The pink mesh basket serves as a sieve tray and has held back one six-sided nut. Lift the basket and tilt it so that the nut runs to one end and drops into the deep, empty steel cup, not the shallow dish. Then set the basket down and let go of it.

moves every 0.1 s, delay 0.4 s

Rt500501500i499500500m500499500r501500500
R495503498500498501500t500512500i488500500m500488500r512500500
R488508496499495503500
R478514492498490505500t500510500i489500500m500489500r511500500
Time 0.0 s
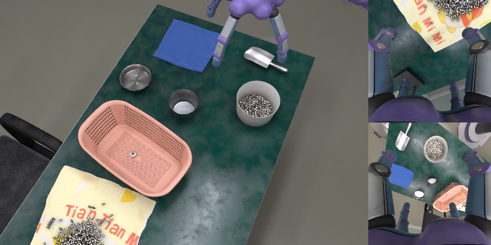C562 R534675404500600500433500426196t500390679i609500679m500609679r391500679 L421723224500600500526500597195t500610679i610500679m500390679r390500679

R470518488497486507500t500506499i490500499m500490499r510500499
R464521486497485508500t500505500i489500500m500489500r511500500
R463521486497484508500t500505500i489500500m500489500r511500500
R462521485497483508500t500507500i489500500m500489500r511500500
R461521484498484508500t500508500i496500500m500496500r504500500
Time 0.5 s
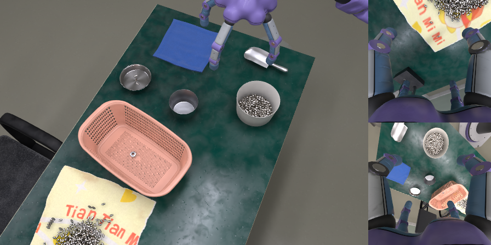C562 R527679401495600497441495419174t500403679i596500679m500596679r404500679 L421723224500600500526500597195t500610679i610500679m500390679r390500679

R460521484498484507500t500509500i496500500m500496500r504500500
R460519484497483507500i499500500m500499500r501500500
R459519483497483507500t500503501i488500500m500488500r512500500
R459519482498483507500t500502500i498500500m500498500r502500500
R460518482498484507500t500503500i495500500m500495500r505500500
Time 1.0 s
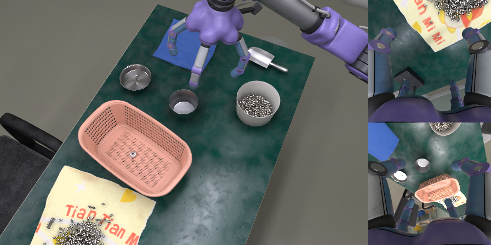C562 R507690393484598488469483406150t500413679i582500679m500582679r418500679 L421723224500600500526500597195t500610679i610500679m500390679r390500679

R463516483498485506500i504500500m500504500r496500500
R469514485498487505500
R476510488499490504500
R486506493500495503500
hold
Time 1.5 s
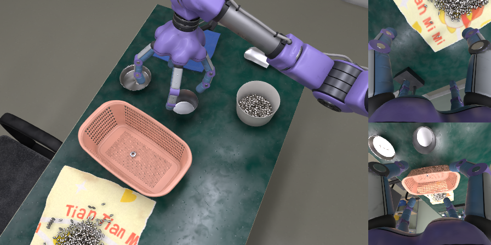C562 R487699385479595477499476403138t500419679i577500679m500577679r423500679 L421723224500600500526500597195t500610679i610500679m500390679r390500679

R499500500500500501500
hold
Rt500502500i499500500m500499500r501500500
R500506499t500512500i488500500m500488500r512500500
R500516497
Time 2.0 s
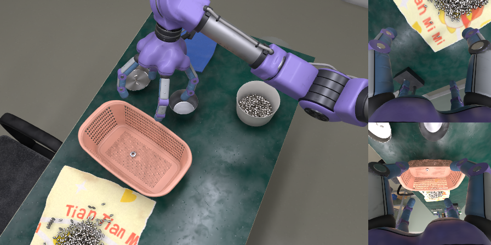C562 R477704379478593471515474405140t500420679i579500679m500579679r421500679 L421723224500600500526500597195t500610679i610500679m500390679r390500679

R498528494t500510500i488500500m500488500r512500500
R497539493501500501500t500511500i488500500m500488500r512500500
R496544493t500511500i488500500m500488500r512500500
R495542493t500512500i488500500m500488500r512500500
R495536494t500513500i487500500m500487500r513500500
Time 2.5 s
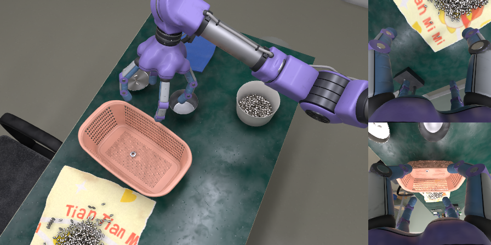C562 R476708378478593471515474405119t500431679i570500679m500570679r430500679 L421723224500600500526500597195t500610679i610500679m500390679r390500679

R497531495t500513500i487500500m500487500r513500500
R498524496t500513500i487500500m500487500r513500500
R498518497t500513500i487500500m500487500r513500500
R498510498t500513500i487500500m500487500r513500500
Rt500513499i487500499m500487499r513500499
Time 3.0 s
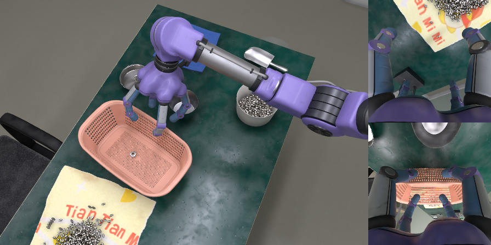C562 R474729375478593471516475405085t500448679i553500679m500553679r447500679 L421723224500600500526500597195t500610679i610500679m500390679r390500679

Rt500513499i487500499m500487499r513500499
Rt500513500i487500500m500487500r513500500
Rt500512500i488500500m500488500r512500500
Rt500512500i488500500m500488500r512500500
Rt500506499m500494499
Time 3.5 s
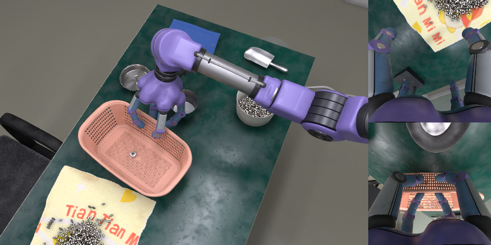C562 R473736374477593472516475404050t500466679i536500679m500536679r464500679 L421723224500600500526500597195t500610679i610500679m500390679r390500679

Rt500504500i494500500m500494500r506500500
Rt500501500i497500499m500497499r503500499
Rt500507496i490500494m500489494r510500494
R501500500499500499500t500505500i494500500m500494500r506500500
Rt500499501i499500501m500501501r499500501
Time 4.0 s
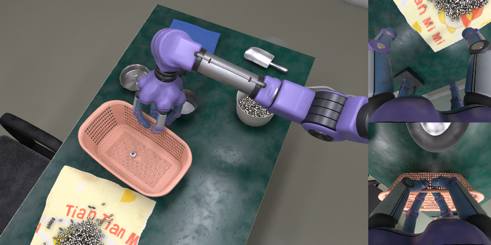C562 R473735374477593472516475404014t500485679i518500679m500518679r482500679 L421723224500600500526500597195t500610679i610500679m500390679r390500679

R500499500t500506496i491500495m501491495r510499494
R500495500t500515489i478501484m501478484r523499483
R499486500t500521485i471501477m501470478r531499477
R499475500i473501480m501473480r528499480
R499466499t500518488r527498480
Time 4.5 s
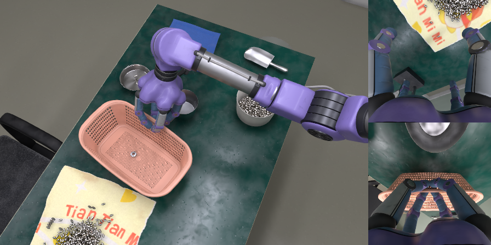C562 R474735374478593471515474405009t500486679i513499679m499514679r485501680 L421723224500600500526500597195t500610679i610500679m500390679r390500679

R500466500
R500471501
R500482501
R500492500
hold
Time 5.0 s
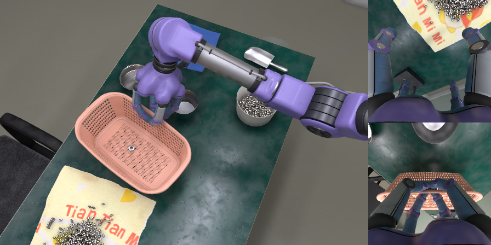C562 R473726374478593472515475404003t500489677i511499677m499512677r488501677 L421723224500600500526500597195t500610679i610500679m500390679r390500679

hold
R501498501500500500500
R502489504503499500500i474502481m503474481r527497481
R503478508507498501500
R505467514512497502500
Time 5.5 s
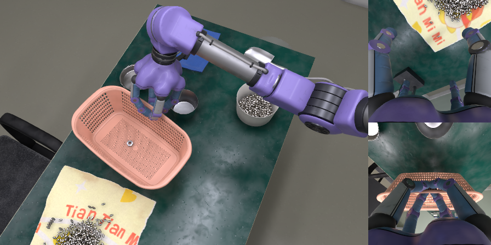C562 R473718374478593472515474405003t500489677i511499677m499512676r488501677 L421723224500600500526500597195t500610679i610500679m500390679r390500679

R508462519516497502500
R508463520517497502500
R508468520518496502500i474503480r527496481
R508474521518496502500
R509478521518497502500
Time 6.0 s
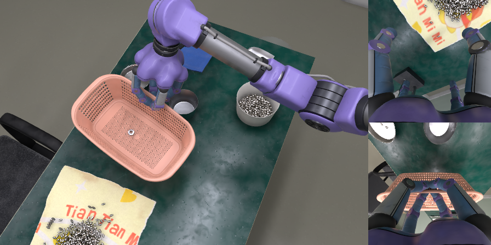C562 R475707379477596484519488402003t500489677i511499677m499512676r488501677 L421723224500600500526500597195t500610679i610500679m500390679r390500679

R509482521518497503500
R509484520518496503500
R509485520518496503500
R509486520518497504500m503474481r527495481
R509488521518497505500
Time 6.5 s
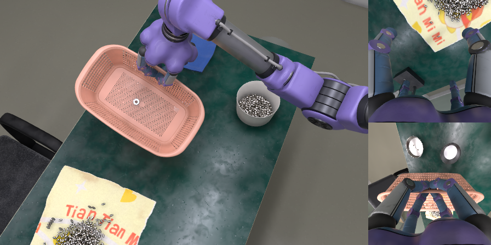C562 R479694390474596511524518405003t500489677i511499676m499511676r489501677 L421723224500600500526500597195t500610679i610500679m500390679r390500679

R509490521518496505500
R509493521518496505500
R509494521518497505500
R509497520518497506500
R509499520517497507500i474504481m504474481r526494481
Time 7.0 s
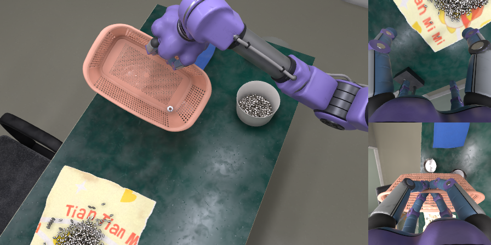C562 R484685403465584542528552419003t500489677i511499676m499511676r489501677 L421723224500600500526500597195t500610679i610500679m500390679r390500679

R509501519516497506500
R508502517514497505500
R506503513511497505500
R505502510508498504500
hold
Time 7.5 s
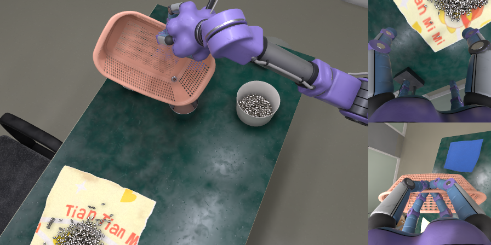C562 R488682415455563564526577442003t500489677i511499676m500511676r489501676 L421723224500600500526500597195t500610679i610500679m500390679r390500679

R501500502502500501500m504475482r526493481
R500500500
hold
R500500499
R502500496503500502500
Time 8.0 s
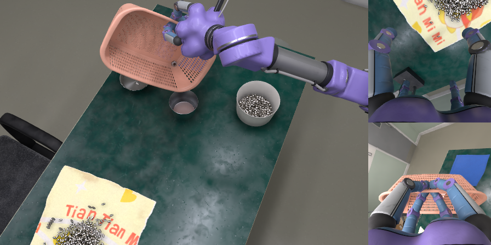C562 R491683420450550571523586455003t500489677i511499676m500511676r489501676 L421723224500600500526500597195t500610679i610500679m500390679r390500679

R503501491506500504500
R504501486508501506500i474505481r526492481
R504501483510501508500
R505502481512501509500
R507503480513501508500
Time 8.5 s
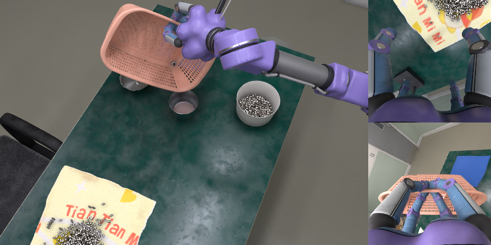C562 R491683420449548572522587457003t500489677i511499676m500511676r489501676 L421723224500600500526500597195t500610679i610500679m500390679r390500679

R507503478514501507500
R507502478513500506500
R507501481511500505500
R507500484510501504500r526491481
R505501487509501504500
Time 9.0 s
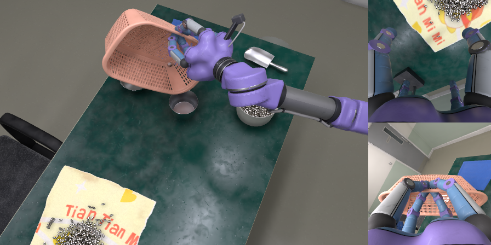C562 R494683410446525580509597476002t500489677i511499676m500511676r489501676 L421723224500600500526500597195t500610679i610500679m500390679r390500679

R504501488508500504500
R505502489507500504500
R505502488507500503500
R504502489506501503500
R504502490506501503500
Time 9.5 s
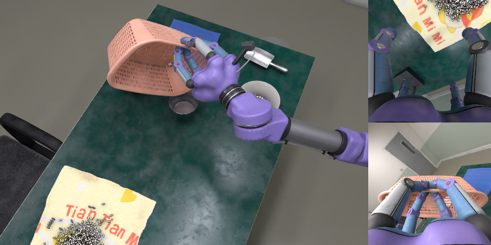C562 R497683401446505584501600494002t500489677i511499676m500511676r489501676 L421723224500600500526500597195t500610679i610500679m500390679r390500679

R504503490507500503500t499518488i474506481r526490481
R505504489507500503500
R504503489506500503500
R504503490506500503500
R504503491506500503500
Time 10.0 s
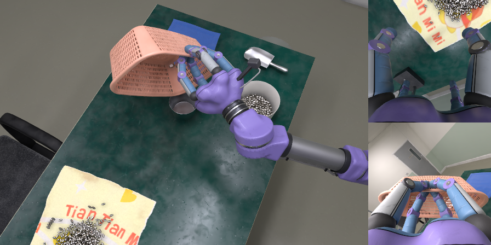C562 R499683396446494584497600504002t500489677i511499676m500511676r489501676 L421723224500600500526500597195t500610679i610500679m500390679r390500679

R503504491506500503500
R502503491505500503500t499518488i474507480m505476483r526489481
R502502493504500502500
hold
hold
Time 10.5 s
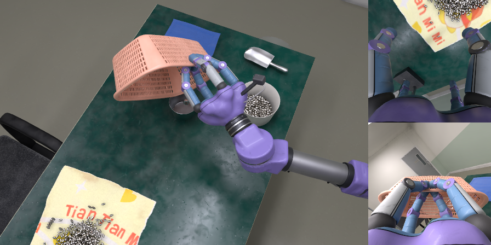C562 R502685390447481583492598517002t500489677i511499676m500511676r489500676 L421723224500600500526500597195t500610679i610500679m500390679r390500679

R500500500
hold
R500499500
R499494500497501499500
R497489499494501498500
R494485498490501496500t499518488i473507480r526488481
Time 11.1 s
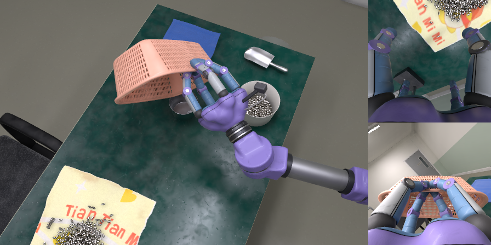C562 R502686387448477582490597521002t500489677i511499676m500511676r489500676 L421723224500600500526500597195t500610679i610500679m500390679r390500679

R492484497486502495500
R491486496483502494500
R490492495482502494500
R490496495482502494500
R489498495482502494500
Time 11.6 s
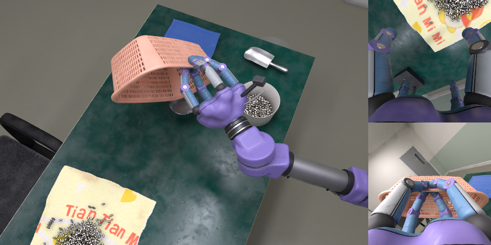C562 R501681387448488585495599510002t500489677i511499676m500511676r489500676 L421723224500600500526500597195t500610679i610500679m500390679r390500679

R489499496482501494500
R490500496481501494500t499519488m506477484r526487481
R490501496481502494500
R489501496482502495500
R489501497481502495500
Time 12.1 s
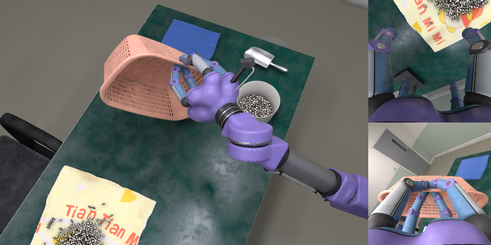C562 R496679385452519586505598481002t500489677i511499676m500511676r489500676 L421723224500600500526500597195t500610679i610500679m500390679r390500679

R490502497481502495500
R490502497481502495500
R490503497481502495500
R490504498481502495500
R489506498481502495500
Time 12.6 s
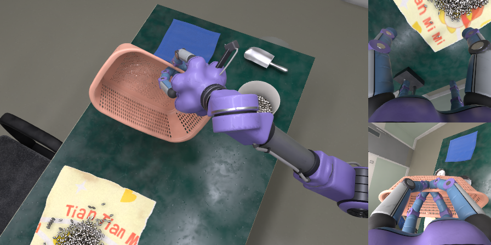C562 R490681382458553573513584447002t500489677i511499676m500511676r489500676 L421723224500600500526500597195t500610679i610500679m500390679r390500679

R489508498480502496500
R490510498480502496500t499519487i473508480r526486481
R491514498481502496500
R490518498481502497500
R489522498480502497500
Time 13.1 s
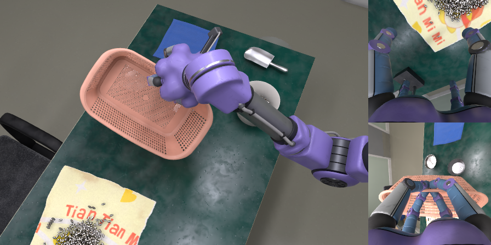C562 R486684380465576555517563424002t500489677i511499676m500511676r489500676 L421723224500600500526500597195t500610679i610500679m500390679r390500679

R490526498480502497500
R490531497480502498500
R490536497481502498500
R490541498481502498500
R490545497481502499500
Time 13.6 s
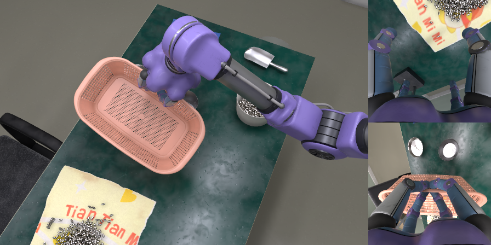C562 R480693378473592527517532407002t500489677i511499676m499511676r489500676 L421723224500600500526500597195t500610679i610500679m500390679r390500679

R492550498483502500500t499519486m507478484
R492552498486501500500
R494546499491501500500
R496536500494501501500
R499525500t499519487i473509480m507478485r526485480
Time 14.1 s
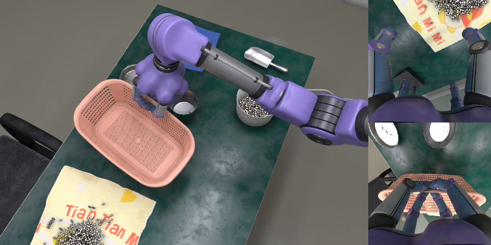C562 R475714376478597495514497401002t500489677i511499676m499511676r489500677 L421723224500600500526500597195t500610679i610500679m500390679r390500679

R500516500
R500508500
hold
hold
hold
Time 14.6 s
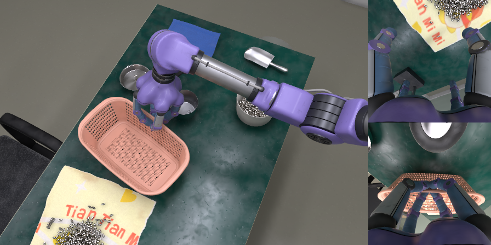C562 R473735375479595479512481403002t500489676i511499676m499511676r489500677 L421723224500600500526500597195t500610679i610500679m500390679r390500679

R500503499500500499500t499510494i486504491m504488493r514495491
R500502499t500501500i499500500m500499500r501500500
Rt500498500i502500500m500502500r498500500
R500502499t500496500i504500500m500504500r496499500
R500501499t500487501i511501500m501511500r489499500
R500499499t500470502i521501501m502526500r474499500
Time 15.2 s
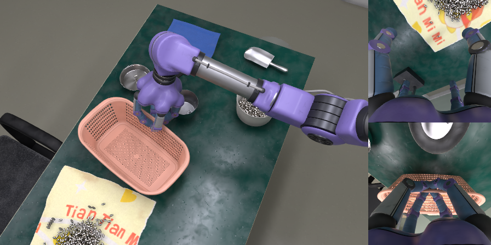C562 R473736375479595479512481402003t500489676i511499676m499511676r489500677 L421723224500600500526500597195t500610679i610500679m500390679r390500679

R501492501t500465501i533501502m502537501r467499500
R502484503t500470500i535500502m501539502r466500501
R504473507t500473500i537500502m500536502r464500502
R506463509t500479500i528500500
R508458511i517500500
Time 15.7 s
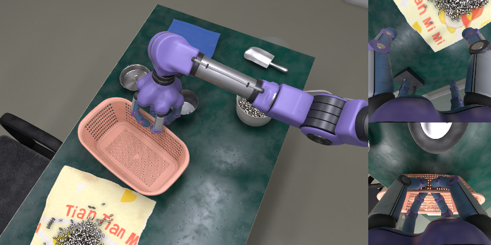C562 R473736375479596479512481402028t500475678i521500677m499522676r477500677 L421723224500600500526500597195t500610679i610500679m500390679r390500679

R509457512
R510459513t500498500
R510461513i501500500
R509469512
R507478510
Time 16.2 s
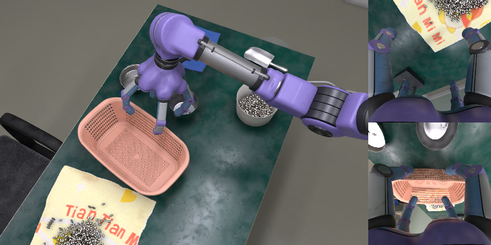C562 R475721378478595480511482402117t500432679i567500679m500568679r432500679 L421723224500600500526500597195t500610679i610500679m500390679r390500679

R503488505
hold
hold
hold
hold
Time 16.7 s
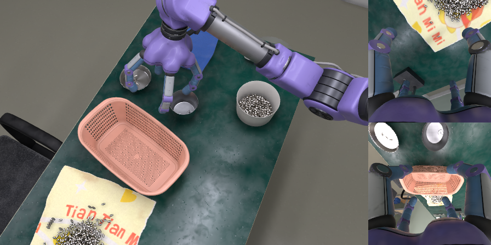C562 R480704384479595479511482402120t500430679i569500679m500570679r430500679 L421723224500600500526500597195t500610679i610500679m500390679r390500679

hold
hold
hold
hold
hold
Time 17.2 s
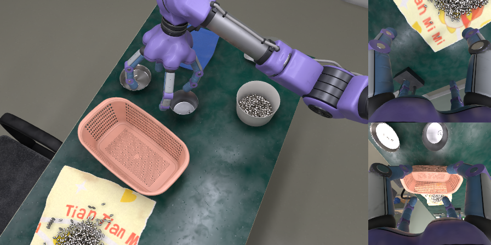C562 R480702385479596479512481402120t500430679i569500679m500570679r430500679 L421723224500600500526500597195t500610679i610500679m500390679r390500679

hold
hold
hold
hold
hold
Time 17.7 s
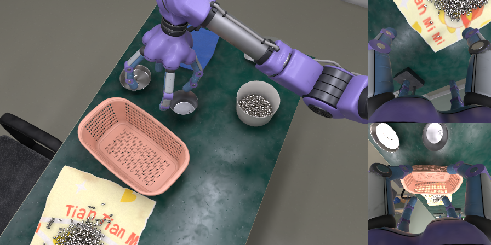C562 R480702385479596479512481402120t500430679i569500679m500570679r430500679 L421723224500600500526500597195t500610679i610500679m500390679r390500679

done
